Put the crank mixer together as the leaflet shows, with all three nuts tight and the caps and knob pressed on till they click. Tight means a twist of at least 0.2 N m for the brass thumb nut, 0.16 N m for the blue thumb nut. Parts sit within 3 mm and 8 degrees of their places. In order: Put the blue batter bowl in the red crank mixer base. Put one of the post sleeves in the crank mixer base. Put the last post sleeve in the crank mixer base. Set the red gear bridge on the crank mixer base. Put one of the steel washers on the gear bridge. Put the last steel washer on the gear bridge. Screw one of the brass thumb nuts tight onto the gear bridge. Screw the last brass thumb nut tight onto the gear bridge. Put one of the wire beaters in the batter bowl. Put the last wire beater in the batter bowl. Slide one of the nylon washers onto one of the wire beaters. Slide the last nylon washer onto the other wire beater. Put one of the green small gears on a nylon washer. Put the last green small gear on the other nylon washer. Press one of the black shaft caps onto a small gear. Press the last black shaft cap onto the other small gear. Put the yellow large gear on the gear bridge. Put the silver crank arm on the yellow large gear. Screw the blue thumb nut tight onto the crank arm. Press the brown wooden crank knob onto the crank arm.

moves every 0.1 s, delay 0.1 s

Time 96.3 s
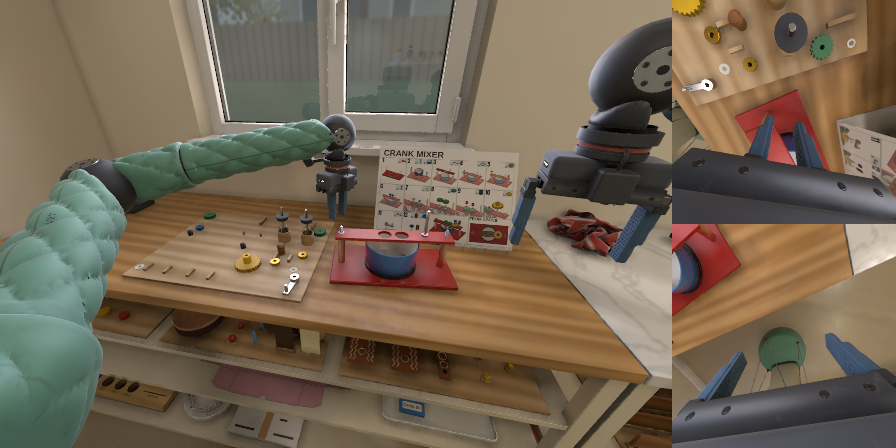C529 R579553329500600500592500462110e676520253 L500585420500600499567500574028e383547375

L490520545
L490523545
L490523544e515511508
L490524543e516509508
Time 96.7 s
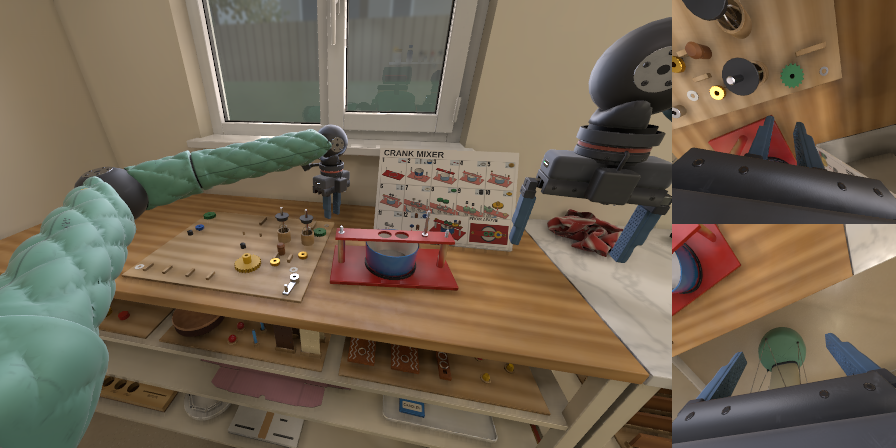C529 R579553329500600500592500462110e676520253 L495594439500600499567501574028e386551377

L491522539e518509509
L493520534e517511508
L494517527e517509508
L495513520
